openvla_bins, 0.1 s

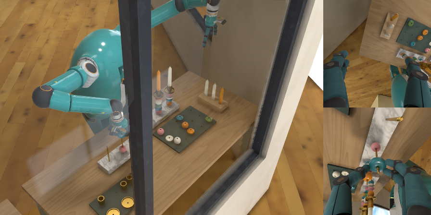R -199 127 1749, 3 55 84, -95 -24 19, 31, tips 0 -25 145, 12 26 147, -12 21 145. L 269 -393 2000, -1 75 67, -44 59 -67, 126, tips 0 75 145, 12 -74 147, -12 -74 147. Base. Camera 1432, 1 -75 -67

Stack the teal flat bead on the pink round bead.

128 130 129 128 128 128 33 128 128 128 128 128 128 128 128 128 128 128 128 128 128 128 255 128 128 128 128 128 128 128 128 128 128 128 128
